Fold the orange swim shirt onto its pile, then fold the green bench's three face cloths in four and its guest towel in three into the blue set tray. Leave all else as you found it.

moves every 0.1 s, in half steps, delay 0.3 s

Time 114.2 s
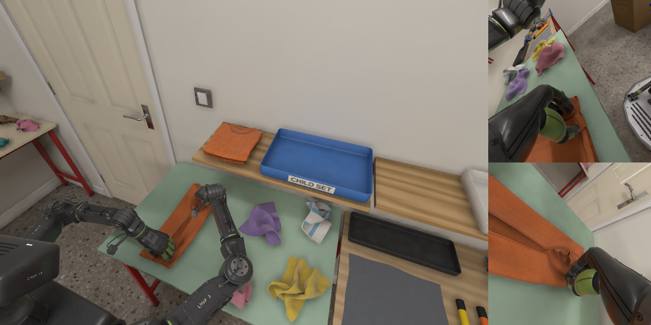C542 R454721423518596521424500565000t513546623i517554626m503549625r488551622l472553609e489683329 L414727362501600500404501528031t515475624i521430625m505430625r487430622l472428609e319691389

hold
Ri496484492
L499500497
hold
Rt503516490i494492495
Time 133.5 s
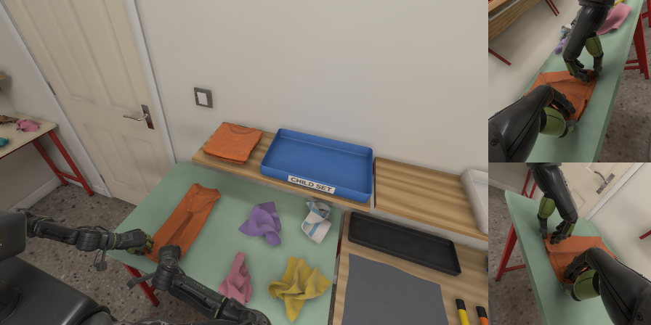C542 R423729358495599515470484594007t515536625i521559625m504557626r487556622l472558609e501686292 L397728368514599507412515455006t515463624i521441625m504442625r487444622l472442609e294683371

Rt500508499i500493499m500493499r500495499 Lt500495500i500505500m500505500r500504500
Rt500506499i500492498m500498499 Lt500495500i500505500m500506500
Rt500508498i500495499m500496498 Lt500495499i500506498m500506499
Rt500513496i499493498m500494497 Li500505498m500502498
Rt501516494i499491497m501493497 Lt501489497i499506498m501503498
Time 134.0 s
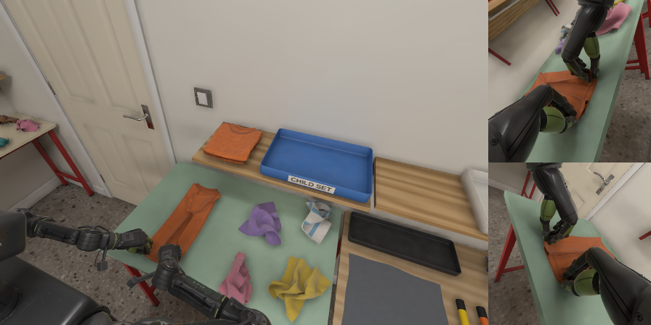C542 R423729359495599516470484594001t515537626i522553626m504553627r487547621l473549610e501686292 L397728368514599508412516455000t515458625i521447626m504449626r487452622l472451610e294683371

Rm501493497 Lt502486496i499506498
hold
Lt502486496i499508497m500504499
Rt501517495
R504498500t501522492i498489495m500492496 L503496504t503481493i499511496m500506498
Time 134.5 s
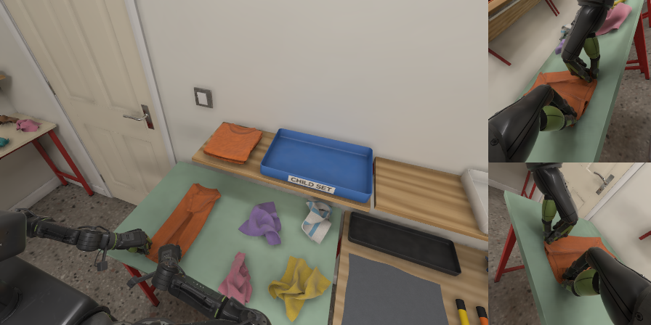C542 R423729359495599516470484594000t515537626i522552626m504553627r487547621l473549610e501686292 L397728368514599507412516455000t514456625i521450626m504452625r487453622l472451610e294683371

R508484507t502526490i498487495m501491496 L505482512500498500500t504477491i498514495m501507497
R511468518t502527490 L510466524i498514494
R514452528498500499500 L512454532t504478491
R516446537497500498500 L514450540499500502500
R517448544496500500500i498486494 L517448544498500503500
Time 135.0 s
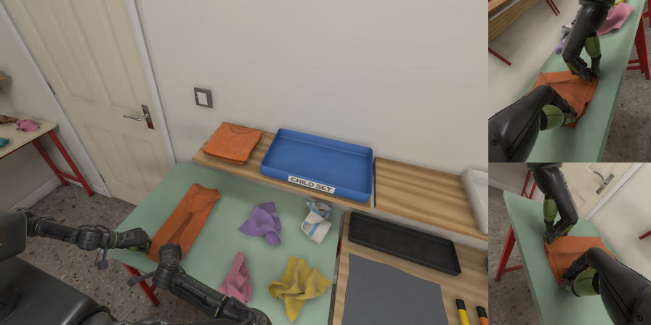C542 R424726361495599515470484594000t515538626i521553626m504553627r487547621l473549610e501684293 L398725371514599508413516454000t514454625i520447626m504453626r487453622l472451610e295682373

R518450546496500500500 L516450545498500503500t501500500i500504499m500499499r500498500l500499500
R518450546497500498500m500490495 L516450545498500503500t501503500i500502499m500497499r500496500l500496500
R517450544497500498500 L517450544498500503500
R517452544497500498500 L519450545498500503500
R516456541497500498500e499464531 L516456541498500503500t501491496i499508497m500502499e522466522
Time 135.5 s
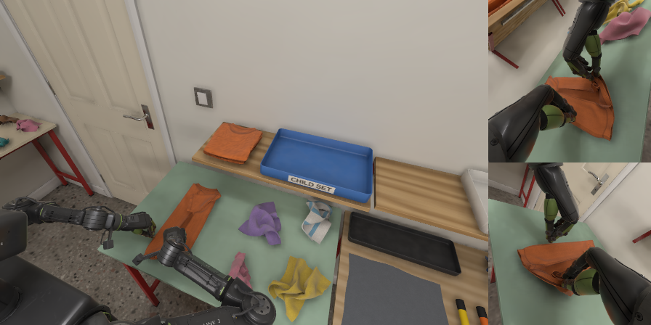C542 R429714371496599511470488595000t515539626i520553626m505554627r487547621l473549610e503675302 L402713382511599506412513454000t515455625i521447626m504452626r487452621l472451609e300673380

R512464532497500498500 L512464532498500503500t502486494i499510496m500503498
R507476520 L505476519t502485494
L503488506t502485494i499510496m500503498
Lt503484493i499511495m500504498
R499498497 Li499511496
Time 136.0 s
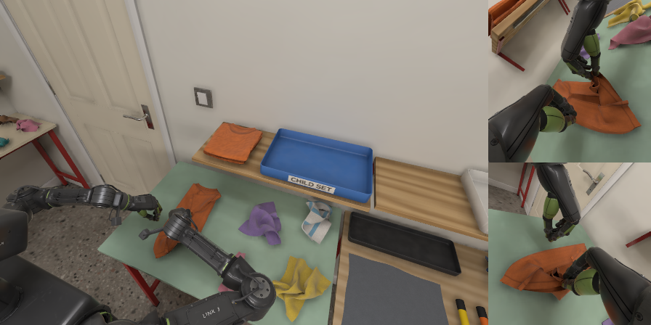C542 R433703382497600508470492595000t515539626i520553626m504553627r487547621l473549610e502667309 L406703393508600504412509454000t514455624i521448626m504450625r487449622l472447610e305666385

L499498497
hold
Lt502487495i498510496m501503499
Lt502488495
Li499510496
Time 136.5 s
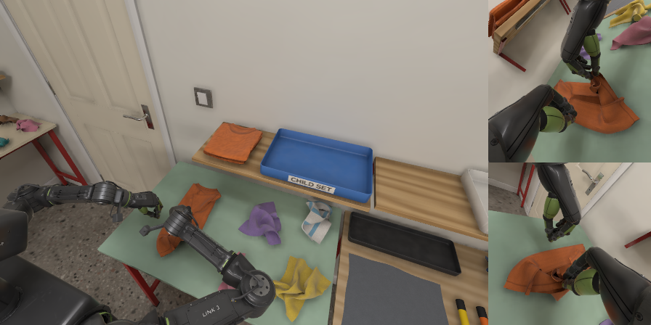C542 R433702382497600508470492595000t515539626i520553626m504553627r487547621l473549610e502667309 L407702393508600504412509453000t514454624i522448626m504450625r487449622l472447610e305666385

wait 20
R495508488 L492504489501500498500t502491496i499507497m500501499r500498500l500498500
R491518475502500501500 L482512479502500497500t501504500i499495500m500493501r500491501l500493500
R486530463503500502500 L474520469502500497500t501517501i500483501m500482501r500480501l499485501
R481536455503500502500 L469522462503500495500t501524501i501480501m500479501r501484500l500484500
R482540451504500500500 L466526458503500495500t500521501i499486500m500486500r501491499
R482540451504500500500 L467526456503500495500i499493499m500492499r500494499l501492499
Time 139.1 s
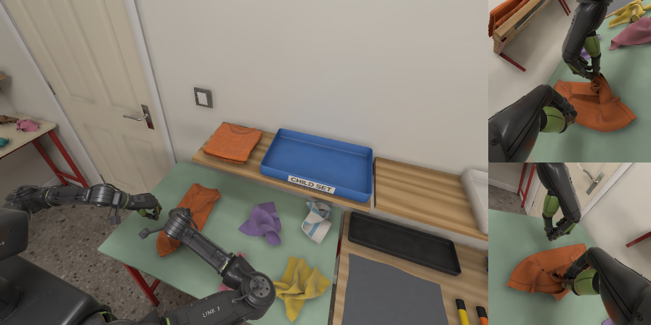C542 R432705379497600509470491595000t515539626i520553626m504553627r487547621l473549610e503670306 L404704390509599505412511454000t514456623i522446626m504446625r487443622l472443610e301668383

R482542454503500502500 L473528458502500497500t500504500l500494499
R484542455503500502500 L480532457
R484544455503500502500 L484534455l500498500
R484540455503500502500 L489532455500500500500
R487534461 L491526463
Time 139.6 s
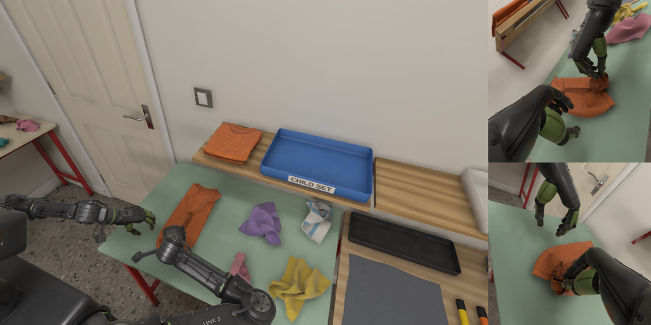C542 R426718365496599513470487594000t515539626i520553626m504553627r487547621l473549610e502679298 L396712378514599507413516454038t515480625i521427626m504427625r487427621l472425609e292673376

R489524471 L493520471
R493512484 L495510484
Re502498501
hold
hold
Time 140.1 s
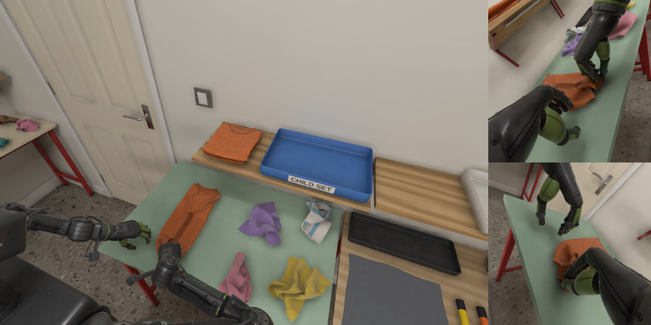C542 R423726357495599514470485594000t515539626i520553626m504553627r487547621l473549610e501685292 L393719370514599507413516454038t515480624i521427626m504426625r487426621l472424609e290677372

hold
hold
R506498497 L510500499500504500500t500497499i500503499r500502500l500502500
R513500493503498499500 L522500498499506502500t500491499i500505499m500501500
R519500490 L534500496499510502500t500497500i500502500m499500500r500502500l500502500
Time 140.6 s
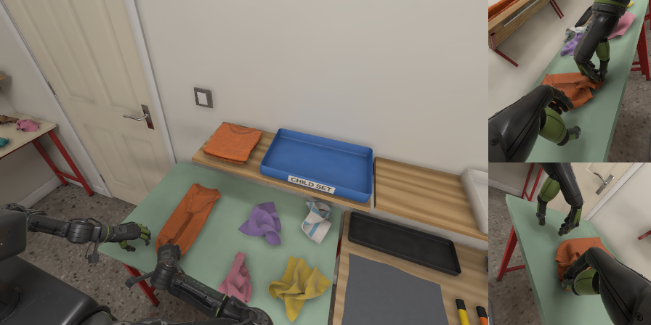C542 R423726357495599514470485594000t515539626i520553626m504553627r487547621l473549610e501684292 L393719370514599507413515454038t515480624i521427626m504426625r487426621l472424609e290677372

R525500489500498500500 L543502497499512502500t501493499i500504500m500502500e543504526
R527498488 L545502498500514504500t500503500i500498500m500502500
R527498488500498500500 L544502499500512504500i500498500
R525500489 L542508498
R523500488500498500500 L540512497500502500500
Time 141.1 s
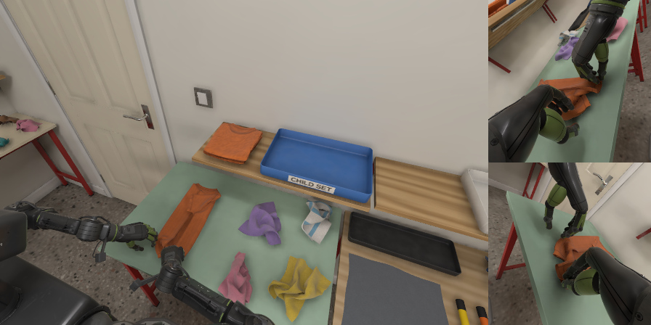C542 R429726355495599515468484594000t515539626i520553626m504553627r487547621l473549610e505680286 L404720370512599505408513463030t515474624i521431625m504428625r487429621l472426609e300679377

R519498490 L531512497
R516498493500498500500 L524508498
hold
hold
R498498499
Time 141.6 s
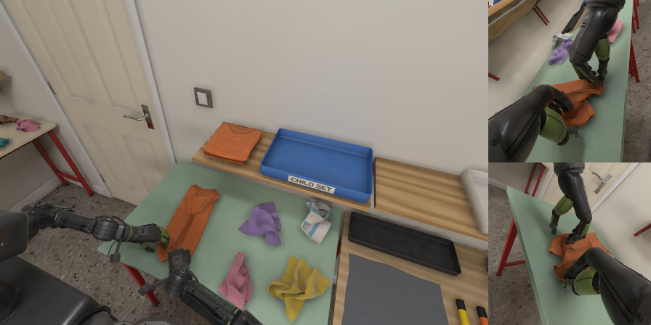C542 R435727352495599515467484593000t515539626i520554626m504553627r487547621l473549610e508676279 L413723369511599504407512465033t515477624i521429625m504429625r487429621l472426609e310683380

hold
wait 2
L501500494501498498500t500499500r500505500l500505500
L505504487t501493499i500504499m500502500
L509506480499496497500t500499500i500501500m500500501
L509508475499494497500t500492499i500504500m500502500r500502500l500502500
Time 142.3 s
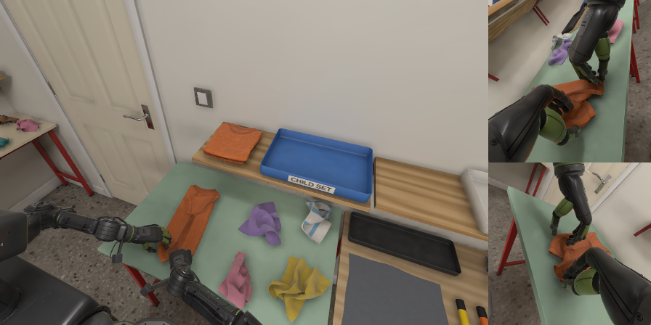C542 R435727352495599515467484593000t515539626i520554626m504553627r487547621l473549610e508675279 L413723369511599505407512465033t515477624i521429625m504429625r487429621l472427609e311683380

L510510474501494498500t500500501i500500501m500501500
L508512477t500492499i500504499m500503499r500501500l500502500
L505512487500498500500t500500501i500501500r500503500l500503500
L500514496t500504501i500499500m500501500r500497500l500497500
Li500498501
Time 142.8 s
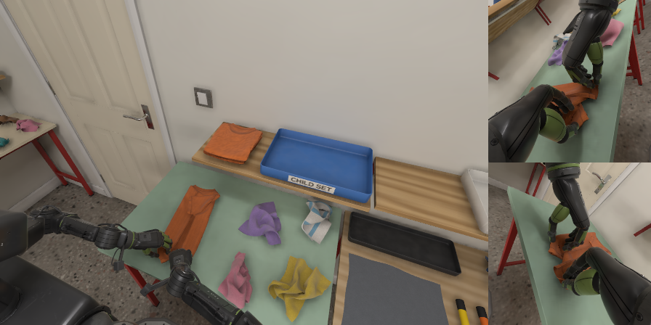C542 R435727352495599515467484593000t515539626i520554626m504553627r487547621l473549610e508675279 L416726363513599506409514461024t515470624i521433625m504431625r487434621l472432609e315689377

L498502499
Lm500500501r500499500
hold
hold
Lm500499501
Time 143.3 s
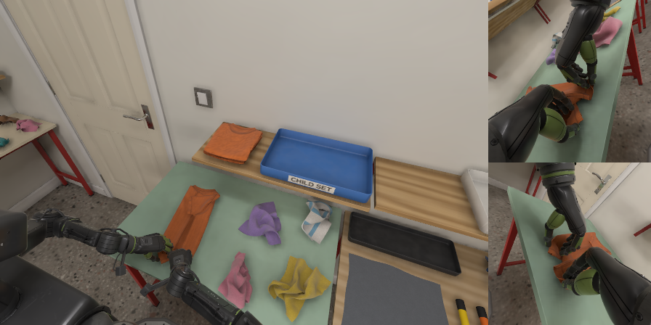C542 R435727352495599515467484593000t515539626i520554626m504553627r487547621l473549610e508675279 L416728363513599505409514460027t515474625i521432626m504433626r487432621l472429609e315690377

L498500499
L498502499m500499500
hold
L500502500
L500502500
hold
L499502497
Li500501499
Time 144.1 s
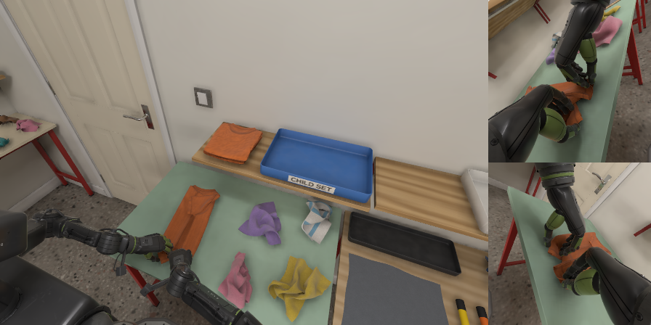C542 R435727352495599515467484593000t515539626i520554626m504553627r487547621l473549610e508675279 L416728363513599505409514460027t515474625i521432626m504432625r487432621l472429609e315691376

L500502500
hold
Li500499501
Lm500498501
hold
Lt500496500i500504500m500502501r500503500l500504500
Lt500494500i500506500m500504501r500505500l500505500
L500502500i500506500m500505500l501505500
L502502501t500495500i500506500m500506500r500505500l501506500
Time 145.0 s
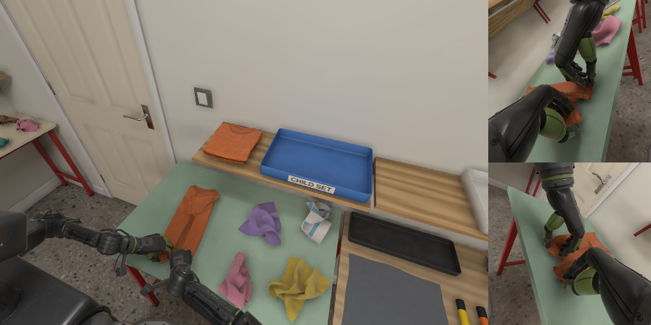C542 R435727352495599515467484593000t515539626i520554626m504553627r487547621l473549610e508675279 L416729363513599506409514460026t515473625i521433626m504433625r487432621l472430609e315691376

Lt499495500i500506500m500506500r500505500l500505500
L501502498t500495500i500506500m500505500r500505500l500505500
L501504498t500495500i500507500m500505500r500505500l500505500
L500504500t500494500i500507500m500505500r500505500l500505500
Lt500494500i500508499m500505500r500505500l500505500
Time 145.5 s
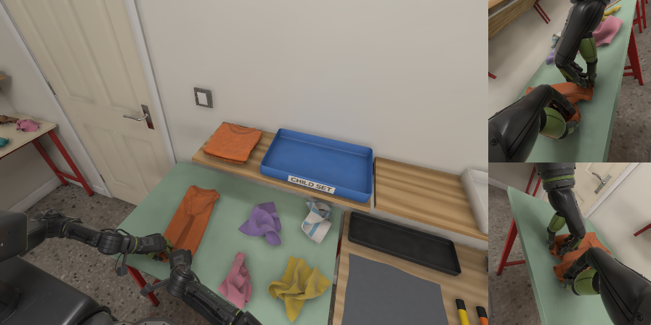C542 R435727352495599515467484593000t515539626i520554626m504553627r487547621l473549610e508675279 L417728363513599506409514460009t515465625i521443626m504440625r487440622l472439609e315691376

Lt500493499i500507498m500505500r500505500l500505500
Lt500492499i500506498m500505500r500505500l500506500
Lt500496499i500503499m500505500r500505500l500506500
Lm500506499r500506500
Lt501494498i499503499m500502499
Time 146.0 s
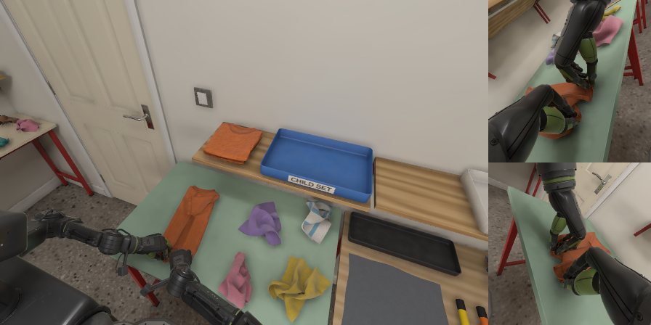C542 R435727352495599515467484593000t515539626i520554626m504553627r487547621l473549610e508675279 L417729363513599506409514460000t515462626i522449626m504447626r487448622l472447609e316691376

Lt501489497i499506498m501502499
Lt502485495i499508497m501503498
Lt502484495
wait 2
L491492500
L484484500t502480492i498512495m500504498
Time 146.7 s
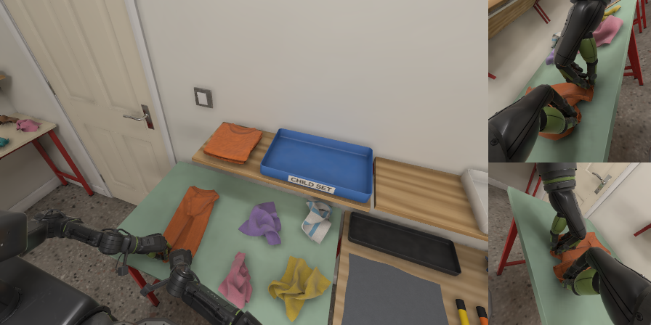C542 R435727352495599515467484593000t515539626i520554626m504553627r487547621l473549610e508675279 L417729363513599506409514460000t515461625i522449626m504449625r487453622l472451609e316691376

L481480501t503474489i498516493m500506497
L483480502t503474489
L488484500
L496492500t506474489
hold
